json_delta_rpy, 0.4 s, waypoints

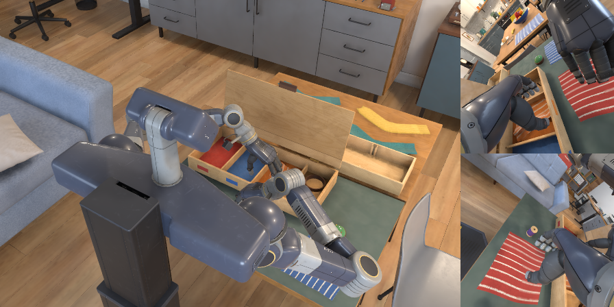R 342 -48 108, 1 2 -100, 11 99 2, 63, tips 15 8 124, 21 86 126, 4 86 125, -13 86 122, -28 88 110. L 496 -5 128, 1 -2 -100, -10 99 -2, 64, tips 15 -7 125, 21 -87 125, 4 -86 125, -12 -87 122, -28 -89 109. Base. Camera -506 -506 1207, 64 40 -66, 53 -85 0

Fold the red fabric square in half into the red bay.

{"right": {"position": {"x": -48.4, "y": 2.2, "z": -56.4}, "rotation": {"roll": 0.0, "pitch": 0.1, "yaw": 0.1}, "thumb": {"thumb_x": 0.1, "thumb_y": 0.6, "thumb_z": 0.0}, "index": {"index_x": 0.0, "index_y": 0.2, "index_z": 0.0}, "middle": {"middle_x": 0.0, "middle_y": 0.2, "middle_z": 0.0}, "ring": {"ring_x": 0.0, "ring_y": 0.2, "ring_z": 0.0}, "little": {"little_x": 0.1, "little_y": 0.9, "little_z": 0.0}}, "left": {"position": {"x": -70.4, "y": -42.5, "z": -70.0}, "rotation": {"roll": -0.5, "pitch": 0.5, "yaw": 0.0}, "thumb": {"thumb_x": 0.1, "thumb_y": 0.5, "thumb_z": 0.0}, "index": {"index_x": 0.0, "index_y": 0.5, "index_z": 0.0}, "middle": {"middle_x": 0.0, "middle_y": -0.1, "middle_z": 0.0}, "ring": {"ring_x": 0.0, "ring_y": -0.6, "ring_z": -0.4}, "little": {"little_x": 0.3, "little_y": 0.5, "little_z": 0.1}}, "base": {"forward": -0.1, "left": 0.0, "turn_left": 0.0}}
